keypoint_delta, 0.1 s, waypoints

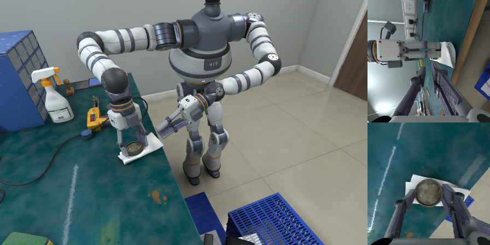R -184 450 493, 4 100 -4, 66 0 75, 60. L -86 408 521, -80 31 -51, 26 95 16, 14. Camera 480, -2 59 81, 100 4 0

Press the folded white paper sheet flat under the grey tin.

R518499484473498538462498523 L500501500499500500499500500
